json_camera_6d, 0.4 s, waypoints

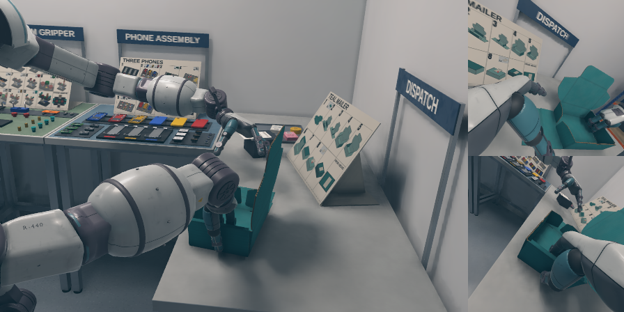R -34 213 1046, 1 94 35, 23 -34 91, 4, tips 22 50 151, 30 74 153, 6 74 153. L 14 -15 1355, -16 77 -62, -99 -11 12, 119, tips 7 10 151, 35 -132 153, 6 -156 149. Base. Camera 1447, 4 -93 -36
{"right": {"position": [-0.034, 0.213, 1.046], "rotation": [-0.972, -0.069, 0.223, 0.233, -0.339, 0.911], "gripper": 0.004, "thumb": [0.022, 0.050, 0.151], "index": [0.030, 0.074, 0.153], "middle": [0.006, 0.074, 0.153]}, "left": {"position": [0.014, -0.015, 1.355], "rotation": [-0.024, -0.633, -0.774, -0.986, -0.111, 0.122], "gripper": 0.119, "thumb": [0.007, 0.010, 0.151], "index": [0.035, -0.132, 0.153], "middle": [0.006, -0.156, 0.149]}, "base": [0.000, 0.000, 0.000]}

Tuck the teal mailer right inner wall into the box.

{"right": {"position": [-0.015, 0.216, 1.039], "rotation": [-0.993, -0.030, 0.118, 0.121, -0.351, 0.928], "gripper": 0.000, "thumb": [0.025, 0.067, 0.145], "index": [0.029, 0.060, 0.148], "middle": [0.006, 0.067, 0.150]}, "left": {"position": [0.014, -0.014, 1.355], "rotation": [-0.023, -0.633, -0.774, -0.987, -0.110, 0.120], "gripper": 0.119, "thumb": [0.008, 0.011, 0.151], "index": [0.035, -0.132, 0.152], "middle": [0.006, -0.157, 0.148]}, "base": [0.000, 0.000, 0.000]}
